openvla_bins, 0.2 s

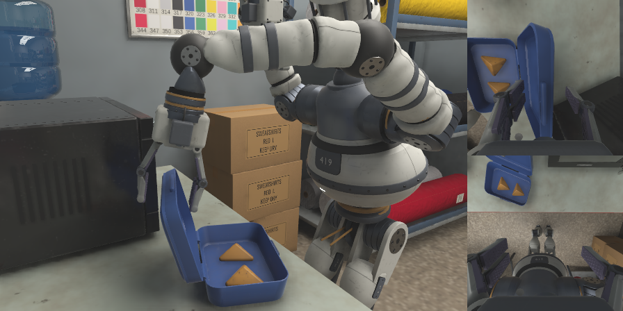R 64 -196 791, 0 96 27, -50 -23 83, 120. L -109 68 586, -20 95 22, -96 -16 -21, 74. Camera 380, 0 -96 -27

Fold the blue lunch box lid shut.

128 128 128 128 128 128 255 137 131 133 128 128 128 157
